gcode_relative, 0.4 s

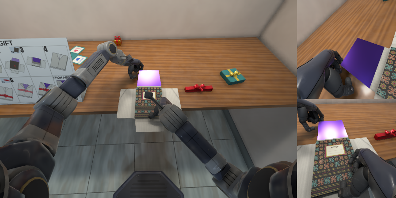R 437 -25 15, 18 48 -86, 85 -51 -10, 31, tips 16 15 107, 16 78 107, 6 44 74, -10 40 66, -21 39 59. L 664 60 21, -17 -19 -97, -79 61 2, 18, tips 17 -24 107, 17 -70 108, 6 -44 74, -10 -41 66, -21 -39 60. Base. Head 0 54. Camera 107 0 559, 59 0 -81, 0 -100 0

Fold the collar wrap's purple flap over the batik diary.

T1 G91 G1 X-0.2 Y-0.3 Z0.1 A0.4 B0.3 C0.1 S32.1
T1 M100 (index) -0.9 0.7 1.3
T2 G91 G1 X-22.7 Y-0.2 Z39.6 A-0.5 B5.0 C-1.1 S18.4
